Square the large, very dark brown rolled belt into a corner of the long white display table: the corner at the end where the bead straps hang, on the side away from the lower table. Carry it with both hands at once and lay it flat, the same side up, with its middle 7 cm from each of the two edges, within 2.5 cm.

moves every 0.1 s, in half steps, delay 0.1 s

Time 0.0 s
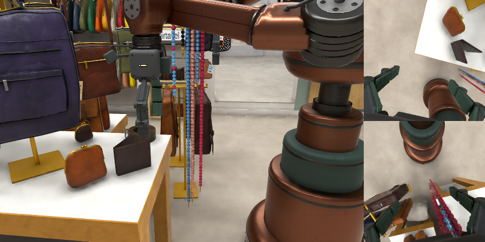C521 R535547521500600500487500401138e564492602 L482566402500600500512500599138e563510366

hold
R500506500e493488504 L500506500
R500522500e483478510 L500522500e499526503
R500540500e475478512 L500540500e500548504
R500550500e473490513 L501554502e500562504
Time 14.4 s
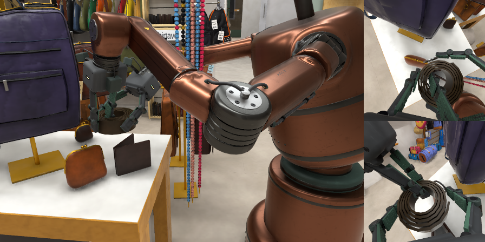C521 R449578430445559441427499568125e512550551 L444576424476594524570500571029e527548359

R515566399497492502500 L516564396500484500500
R517580409497492502500 L517578407500486500500e571530454
R518592420497494502500 L519590417500486500500e567534461
R518602432497494499500 L519600429500488500500
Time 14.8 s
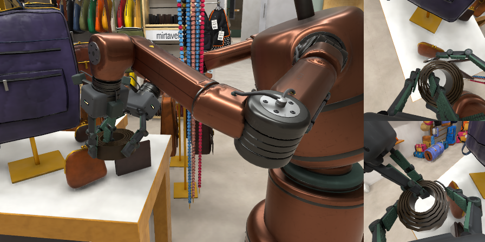C521 R451591413448558438423499563125e514556537 L447589407474594522566500575029e539551351

R517606442497496499500 L519604441500488500500
R517604453 L517602453
R514596464498500501500 L514594464501492502500
R510582473 L510580473
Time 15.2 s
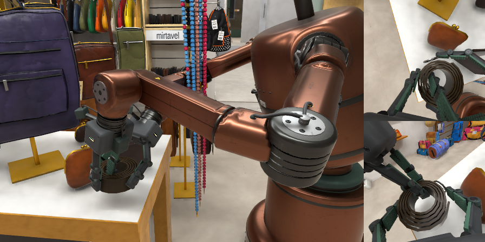C521 R454608405450558436421500561125e518564528 L450606398474594521563500578029e548556347

R508564482 L507562480
R506538490 L505536488
R504518495 L501516495
hold
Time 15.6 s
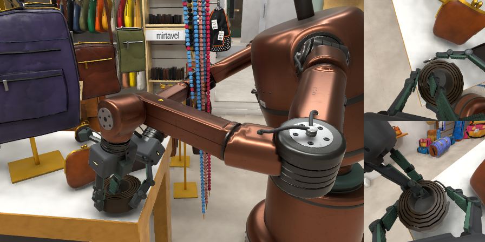C521 R455617402451558435420499560125e521568525 L451615395473594521563501578029e551560347

R501500502499502498500
hold
hold
hold
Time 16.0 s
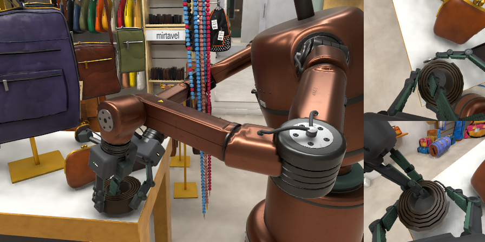C521 R455617402451558435420499560125e521568525 L451615395474594521562500578029e551560347

L500496500
R501502502 L500500500
R501512502 L500510500
R501516502 L500516500
R501518502 L498516501
L500510500
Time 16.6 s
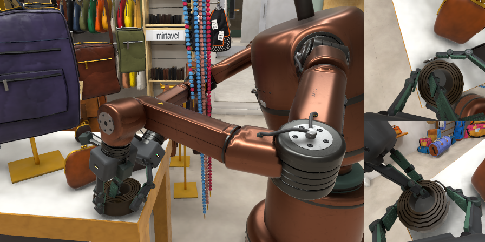C521 R455620402451558435420499560125e521568524 L450617395473594521562500578029e551561347

R501506502
R501504502497504499515 L500502500500496500539
hold
hold
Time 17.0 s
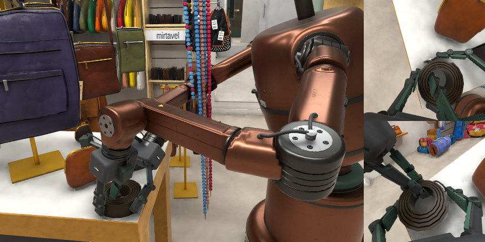C521 R455620402451558435420500561131e522569524 L450618395473594520562500579033e551561347

R498502501500502500500
hold
hold
R501500502
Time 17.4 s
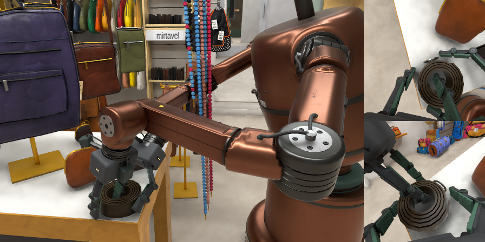C521 R455620402450558435421500561138e522569524 L450618395473594521561500579068e551561347

hold
R501492502 L500490500
R501476502 L500472500
R500452504 L500450500
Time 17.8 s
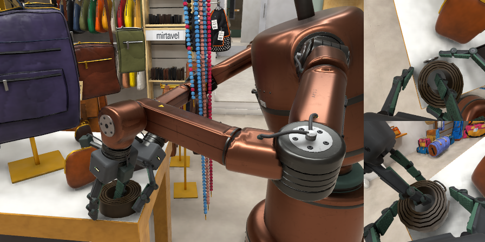C521 R455618402450558435421500561138e522569524 L450616395473594520561500579068e551561347

R502428508 L500428500
R500408516497498502500 L502410496
R500394528494498506500 L505394493
R496392544487496510500 L510390485
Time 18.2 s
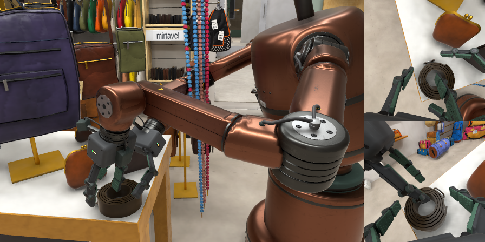C521 R455606404450556434421500561138e518564529 L451603395473594520561500579068e550554345

R492396562479494515500e482490601 L514388476
R486412582473492521500e492510621 L522400466
R481430599469490523500 L528416461
R480452609467490524500 L531440461
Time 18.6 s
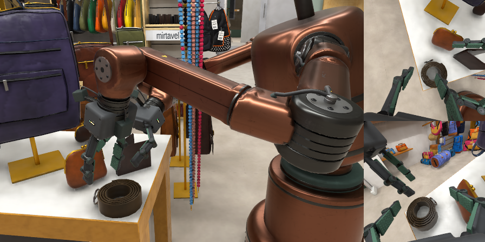C521 R453589418447539425418500557138e516564548 L454584389473594520561500579068e553544342

R478472617466490522500 L528460465
R479490619468490521500 L522476474
R478506622470490520500
R481516622474492515500
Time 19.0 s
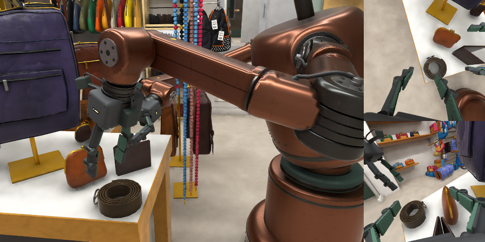C521 R450587435448521417415499553138e519566570 L458580385473594521561500579068e557539340

R480524625481494511500e498410592
R487530625486494508500e502420580
R499538621491494505500e512440572
R512548616e519464568
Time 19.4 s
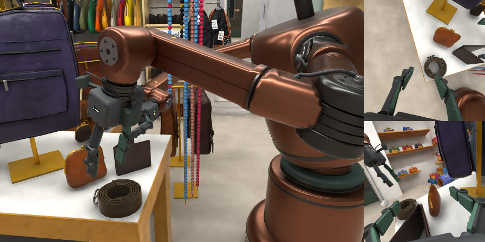C521 R447592459450510414414500550138e520554584 L458580385473594521561500579068e557539340

R519554612e527482566
R524554601500498500500e529494562
R526552589e528500553 L502498499
R523544572
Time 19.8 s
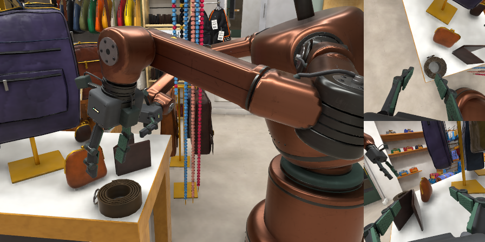C521 R450600474451510414413500550138e525552595 L458580385473594521561500579068e557539340

R518534554
R514522536
hold
hold
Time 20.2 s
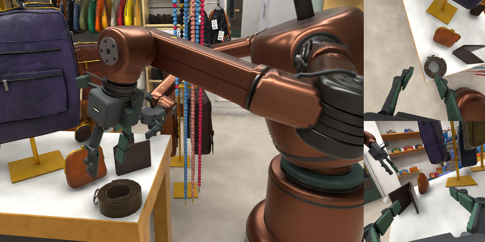C521 R453605481451510413413500549138e527552600 L458580384473594520561500579068e557539340

hold
hold
hold
hold
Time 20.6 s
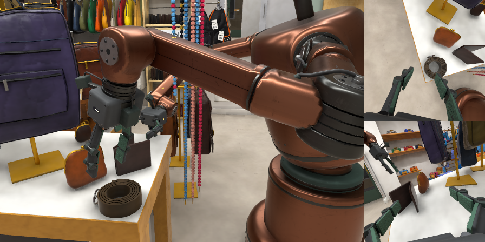C521 R453605481451510413413500549138e527552600 L458580384473594520561500579068e557539340

hold
hold
hold
hold
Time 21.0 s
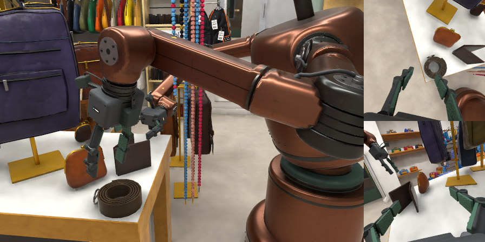C521 R453605481451510413413500549138e527552600 L458580384473594520561500579068e557539340

done
